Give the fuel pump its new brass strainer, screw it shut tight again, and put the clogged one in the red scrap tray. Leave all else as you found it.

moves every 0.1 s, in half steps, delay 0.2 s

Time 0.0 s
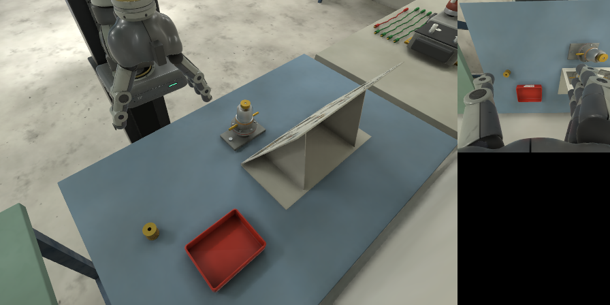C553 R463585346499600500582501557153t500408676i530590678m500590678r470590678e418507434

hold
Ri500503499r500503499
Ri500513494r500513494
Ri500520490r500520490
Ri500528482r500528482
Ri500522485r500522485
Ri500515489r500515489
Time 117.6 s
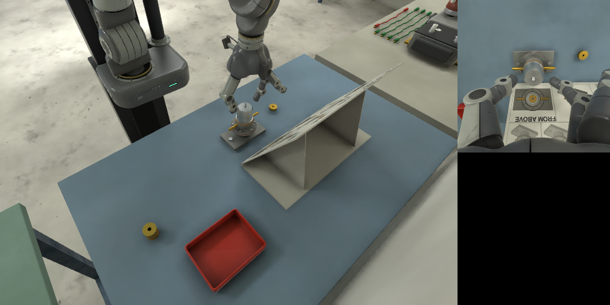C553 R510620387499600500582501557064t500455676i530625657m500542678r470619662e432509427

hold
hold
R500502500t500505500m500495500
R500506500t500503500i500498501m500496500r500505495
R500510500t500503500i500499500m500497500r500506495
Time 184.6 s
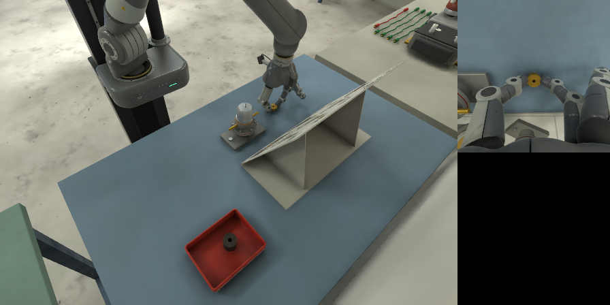C553 R539651417499600499582501557023t500476676i530615665m500523678r470615665e462522416

Ri500494504
Ri500496502r500499500
R500496500500498500500i500498501r500495503
R500490500500494500500i500498501r500493504
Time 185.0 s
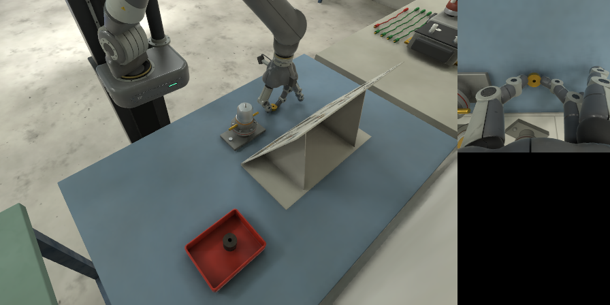C553 R539651417499600499582501557023t500477676i530610669m500523678r470608670e462522416

R500480500500490500500i500495503r500493504
R500470502500486500500
R500462500500482500500r500496502
R498456500500476500500
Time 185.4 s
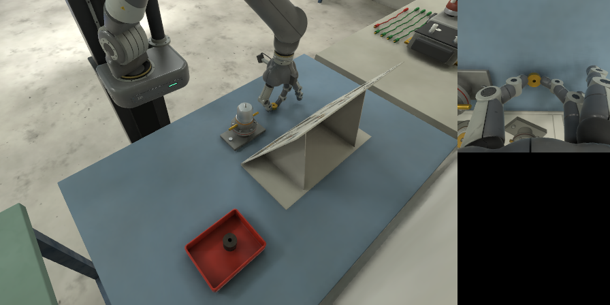C553 R539649417499600499580501560023t500477676i530605671m500523678r470603673e460521416

R500448498500472500500
R500438498500468500500i500498500r500498501
R500434498500466502500
R500434498500466502500i500498501r500498501
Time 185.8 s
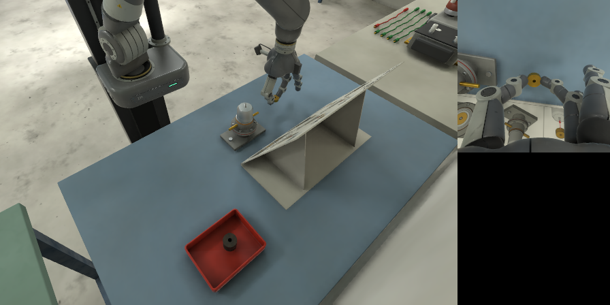C553 R539639417500600499568501574023t500477676i530602674m500523678r470599675e455519417

R498436496500466500500i500495502
R492436494500466500500
R485438487500466502500
R477446479500466502500
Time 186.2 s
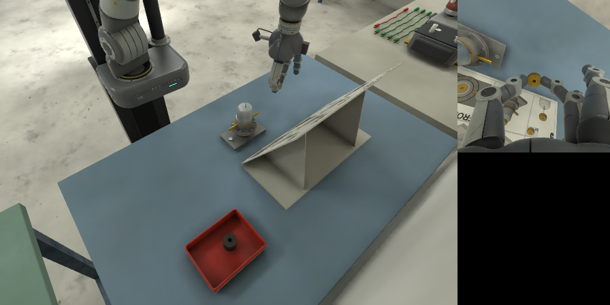C553 R539625416500600499546501589023t500477676i530599675m500523678r470597676e449515419

R471458469500468502500
R464468461500468500500
R460480456500466500500
R456490452500466502500
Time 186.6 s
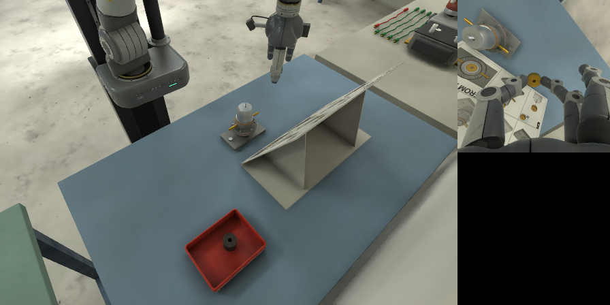C553 R536614413500600499524501597023t500477676i530595676m500523678r470597676e442512422

R454494452500466502500
R454498454500466502500
R456498456500466500500
R460498458500470500500
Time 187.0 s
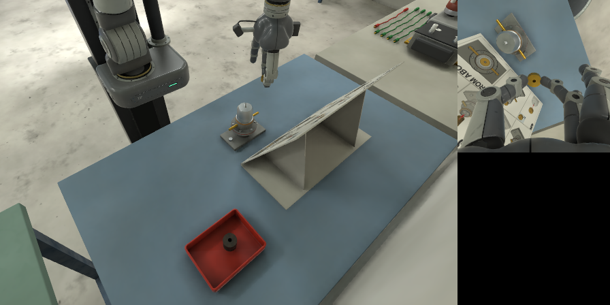C553 R525610401500600499495501600023t500477676i530595676m500523678r470597676e434510424

R464500461500472502500
R469502465498474502500
R473506469498478500500
R477512477500482500500
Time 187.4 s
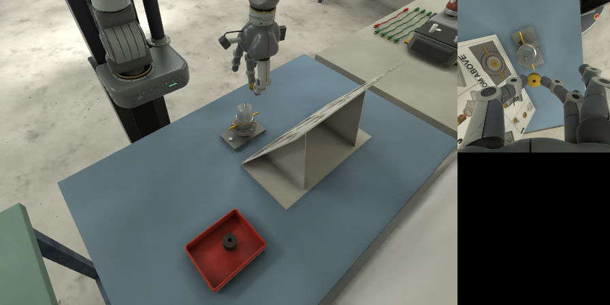C553 R516609392500600500471500596023t500477676i530595676m500523678r470597676e429509427

R483518483500486500500
R492520490500488500500
R496518496500490502500
R498514498498492500500
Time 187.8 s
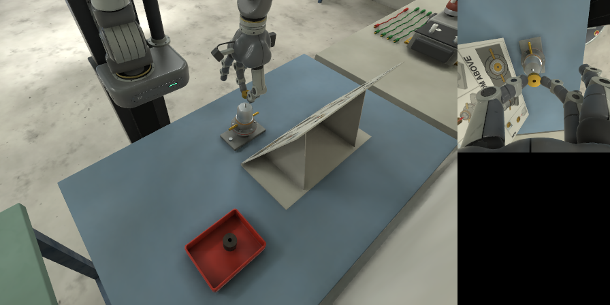C553 R512612387501600499457501590023t500477676i530595676m500523678r470597676e428508427

R500510498500494500500
R500504500500498500500
hold
hold
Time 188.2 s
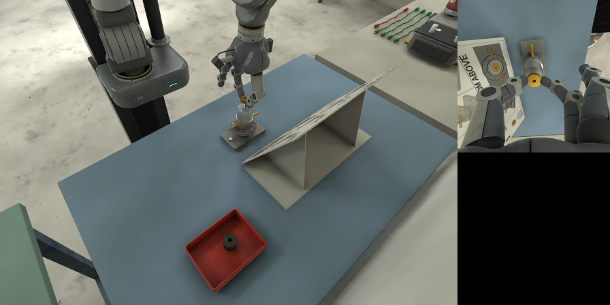C553 R511615386500600499451501587023t500477676i530595676m500523678r470597676e429509426

R500498500
hold
hold
hold
hold
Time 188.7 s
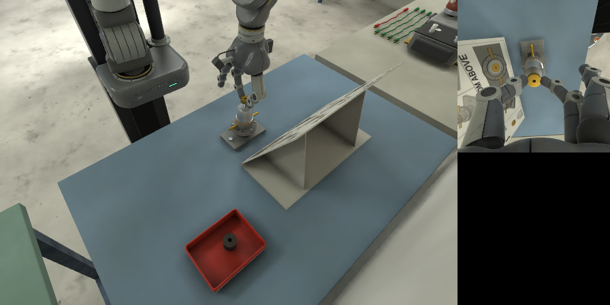C553 R511616386500600499451501587023t500477676i530595676m500523678r470597676e429509426

R502500500
hold
R500502500
Rt500507498m500487495r500499500
R500502500
R500502500
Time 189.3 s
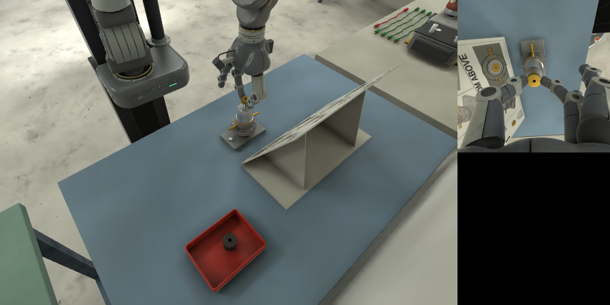C553 R511616386500600499451501587023t500477676i530595676m500523678r470597676e429509425

R498502500r500498500
R498502502
R500504502
hold
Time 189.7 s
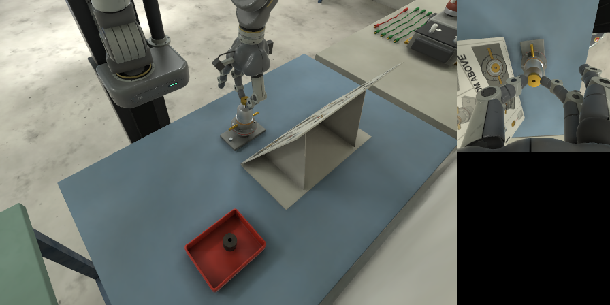C553 R511616386500600499451501587023t500476676i530595676m500522678r470595676e429509425

R500502500
R500502500
R500504498
R500504498
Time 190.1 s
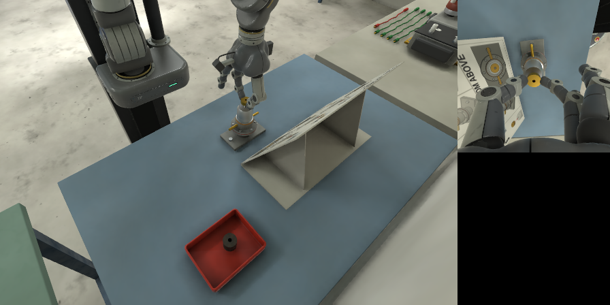C553 R511617386500600499451501587023t500476676i530595676m500522678r470594676e429509425

R500504500
hold
R500502500
R500502500
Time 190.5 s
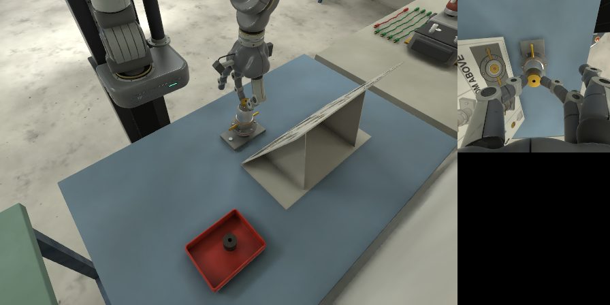C553 R511618386500600499451501587023t500476676i530595676m500522678r470594676e429509425

R500504500
hold
R500502500
R500498500
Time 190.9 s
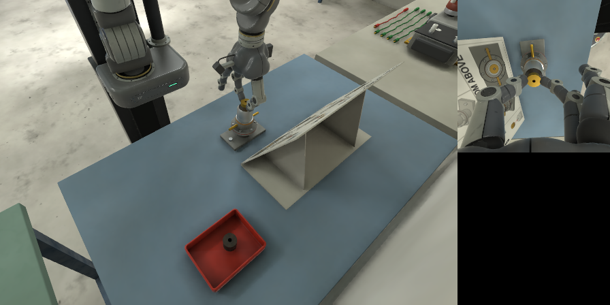C553 R511619386500600499451501587023t500476676i530595676m500522678r470594676e430509424

hold
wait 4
R500500500500522500500
R500500500500546500500
R500498500500570500500
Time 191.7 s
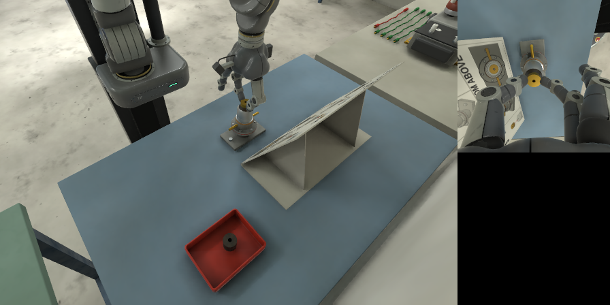C553 R511619386500600499453501588023t500476676i530595676m500522678r470594676e430509424

R500498500500588500500
R500500500500596500500
R500500500500598500500
R502498500500598500500
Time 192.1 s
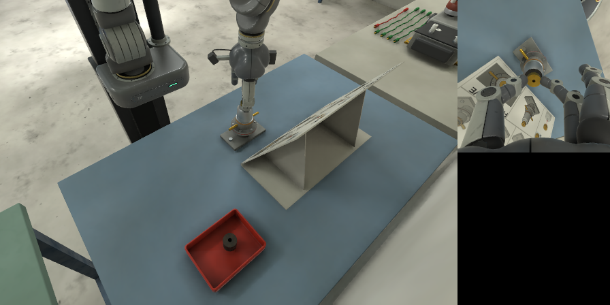C553 R511619386500600499509501600023t500476676i530595676m500522677r470594676e430509425

R502498502500596500500
R500498502500598500500
R500498502500598500500
R500498502500598498500
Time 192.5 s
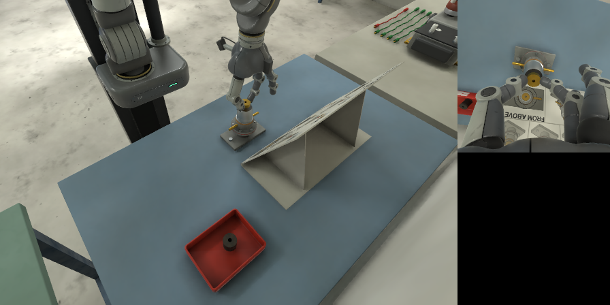C553 R511619386499600499574501567023t500476676i530595676m500522677r470594676e430509425

R500498500500596498500
R500498500500596500500
R500500500500598500500
R500500500500598500500
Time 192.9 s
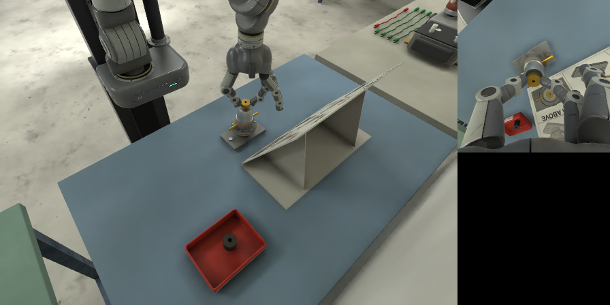C553 R511619387499600500600501498023t500476676i530595676m500522677r470594676e430509426

R500498500500598500500m500489496
R502500500500598500500
R502498500500596500500
R502498500500596498500
